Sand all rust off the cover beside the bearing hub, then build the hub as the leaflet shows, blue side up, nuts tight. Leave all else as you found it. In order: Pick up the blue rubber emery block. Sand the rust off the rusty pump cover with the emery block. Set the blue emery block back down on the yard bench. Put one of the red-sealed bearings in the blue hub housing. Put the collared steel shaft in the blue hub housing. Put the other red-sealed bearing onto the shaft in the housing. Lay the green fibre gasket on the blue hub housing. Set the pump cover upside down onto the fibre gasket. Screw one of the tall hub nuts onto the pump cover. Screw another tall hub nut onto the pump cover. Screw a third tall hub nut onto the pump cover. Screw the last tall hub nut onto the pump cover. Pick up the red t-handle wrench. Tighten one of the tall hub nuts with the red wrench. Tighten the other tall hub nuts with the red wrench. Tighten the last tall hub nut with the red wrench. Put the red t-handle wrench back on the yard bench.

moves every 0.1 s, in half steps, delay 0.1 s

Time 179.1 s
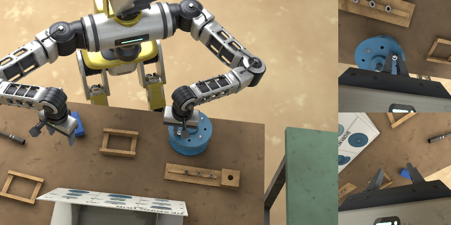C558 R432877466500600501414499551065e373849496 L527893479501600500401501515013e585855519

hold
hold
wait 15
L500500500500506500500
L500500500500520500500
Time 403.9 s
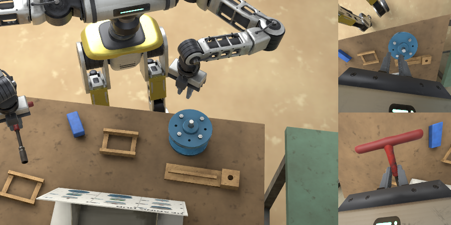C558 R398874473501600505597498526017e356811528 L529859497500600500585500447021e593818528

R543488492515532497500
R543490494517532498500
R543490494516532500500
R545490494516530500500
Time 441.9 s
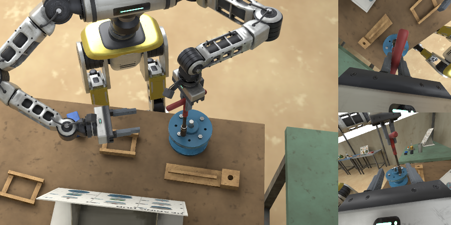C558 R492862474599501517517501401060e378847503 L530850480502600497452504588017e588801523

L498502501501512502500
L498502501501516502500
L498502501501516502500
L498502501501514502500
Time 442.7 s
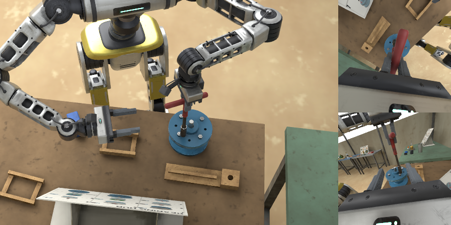C558 R492862474599501517517501401060e378847503 L529850479502600497467504594017e587801522

L501502502501506504500
L498502501501504502500
L496502501502504500500
L500502498503506503500
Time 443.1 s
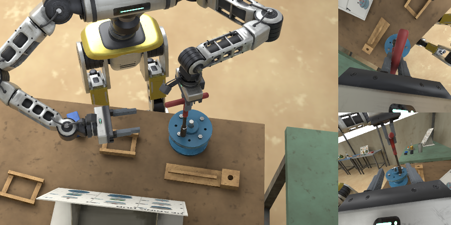C558 R492862474599501517517501401060e378847503 L529850480502600496471505596017e588802522

L500502502501506502500
L500502502501506502500
L500502502501506502500
L500502498503506503500
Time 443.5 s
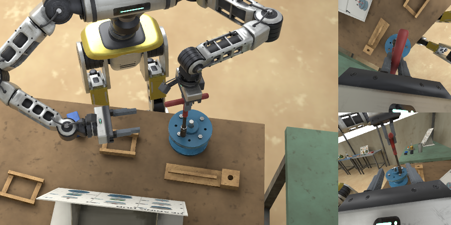C558 R492862474599501517517501401060e378847503 L529850479502600496475505597017e588802523

L500502502501506502500
L500502502501506502500
L500502502501504502500
L496502501502504500500
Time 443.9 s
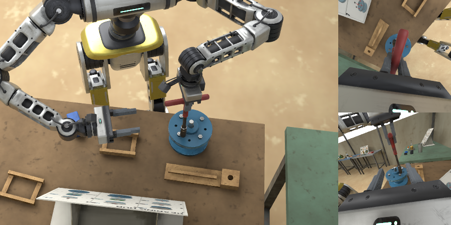C558 R492862474599501517517501401060e378847503 L530850479501600496479504598017e588802523

L498502501502506500500
L500502502501506502500
L500502498503506503500
L500502502501506502500
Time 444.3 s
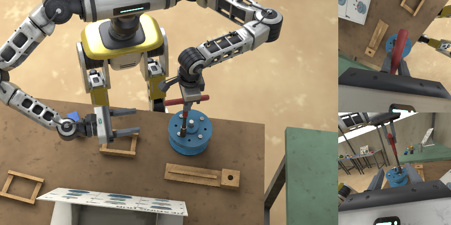C558 R492862474599501517517501401060e378847503 L530850479501600496483505598017e588802523

L500502502501506502500
L500502502501506502500
hold
L498502501502504500500
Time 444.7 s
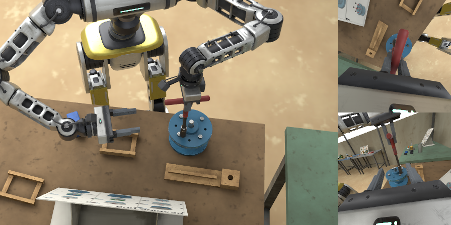C558 R492862474599501517517501401060e378847503 L530850479500600496487504599017e588802523

L498500501502506500500
L501502502501506502500
L502502499503506503500
L498502500504506501500
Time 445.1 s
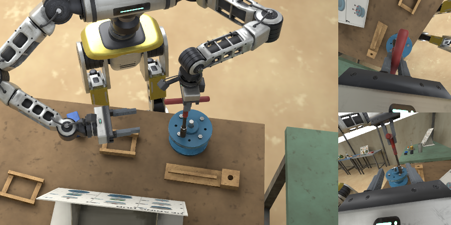C558 R492862474599501517517501401060e378847503 L530850479500600495491505599017e589803523

L498502501502506500500
L498502501502506500500
L501502502501506502500
L501502502501506502500
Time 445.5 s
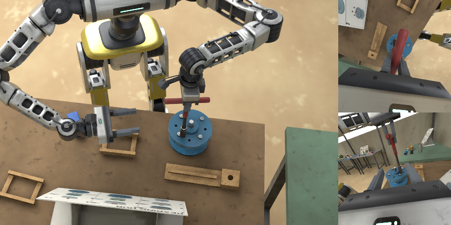C558 R492862474599501517517501401060e378847503 L530850479500600496495504600017e588803523

L498502501502506500500
L498502501502506500500
L498502501502506500500
L501502502501508502500
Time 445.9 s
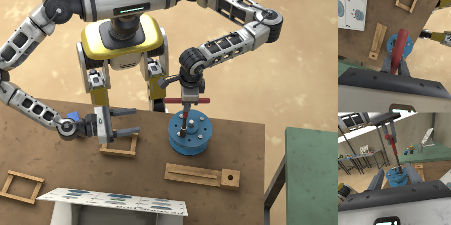C558 R492862474599501517517501401060e378847503 L530850479500600495500505600017e588803523

L502502500503512503500
L498502500504514501500
L497502503502516500500
L498502501502518500500
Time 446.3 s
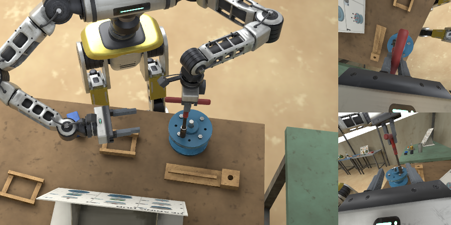C558 R492862474599501517517501401060e378847503 L530850479500600496508504600017e588803523

L502502500503518503500
L502502500503516503500
L497502503502516500500
L499502504502516500500
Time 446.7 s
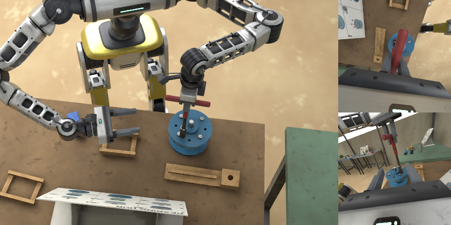C558 R492862474599501517517501401060e378847503 L530850479499600496519505598017e589804523

L500502500504518501500
L500502502504516501500
L500502502504516501500
L500502502504518501500
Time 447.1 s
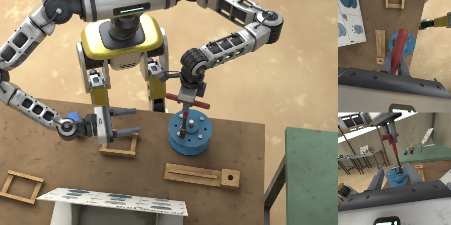C558 R492862474599501517517501401060e378847503 L530850479499600495531505595017e589804523

L500502502504518501500
L500502502504516501500
L500502502504516501500
L500502502504516501500
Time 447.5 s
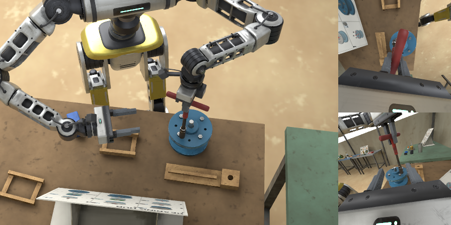C558 R492862474599501517517501401060e378847503 L530850478498600495542505590017e589805523

L500502502504516501500
L499502504504518501500
L500502502504518501500
L501502502504514501500
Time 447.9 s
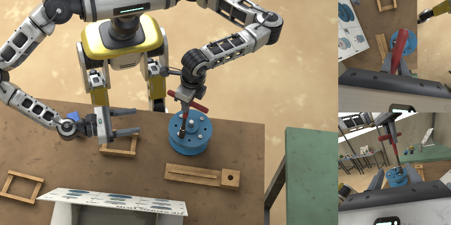C558 R492862474599501517517501401060e378847503 L530850478498600496553505585017e589805523

hold
hold
L500502502
hold
L500496500500500500500
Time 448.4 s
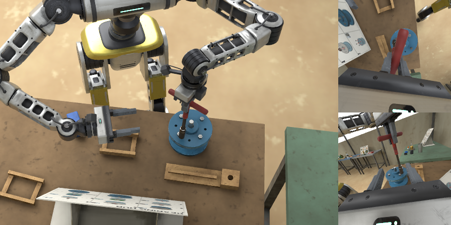C558 R492862474599501517517501401060e378847503 L530850478497600496558505581017e589806523

L500492502
L497486497502500499500
L497484497
L499488498
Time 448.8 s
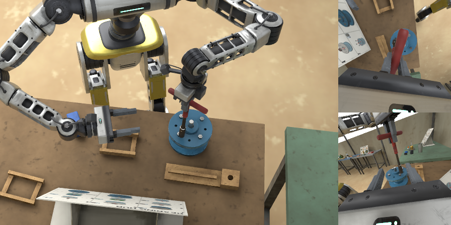C558 R492862474599501517517501401060e378847503 L529848478498600497558504581017e588805522

hold
L500496500
hold
L500498500500480500500
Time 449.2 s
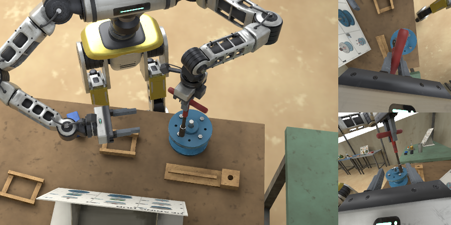C558 R492862474599501517517501401060e378847503 L529847478498600497558504581017e588804522

L502500500500446500500
L502500500500420500500
L500498500500412500500
L500498500500412500500e496486499
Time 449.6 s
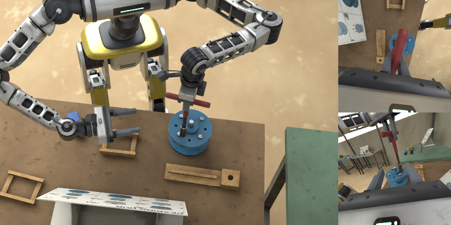C558 R492862474599501517517501401060e378847503 L530847478499600496512504599017e588804522

L500498500500412500500
L500498500500412500500
L500498500500412500500
L502498500500412500500e496488499
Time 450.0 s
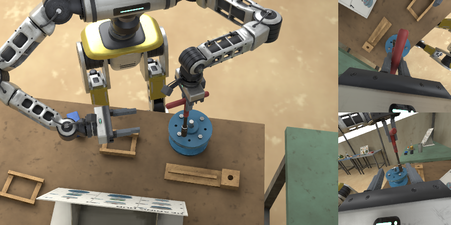C558 R492862474599501517517501401060e378847503 L530847478502600497449504586017e587802522

L501498502500412500500
L500498500500412500500
L500498500500412500500
L500498500500410500500e496490499
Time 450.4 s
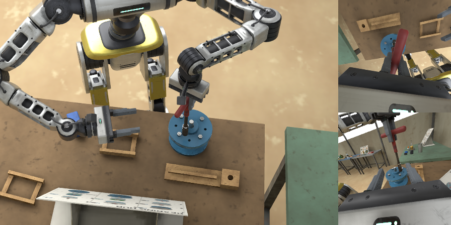C558 R492862474599501517517501401060e378847503 L530847478504600499408504538017e586800521

L500500500500410500500
L500500500500412500500
L498498500500412500500e498488501
L500498500500432500500
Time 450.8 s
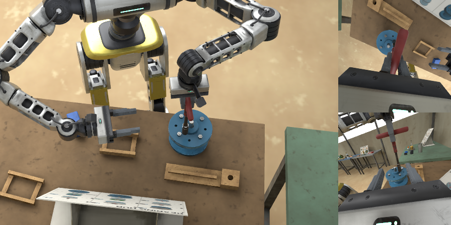C558 R492862474599501517517501401060e378848502 L530847478504600501402504481017e585799521

L500498500500466500500
hold
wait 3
L498498501
L497498505
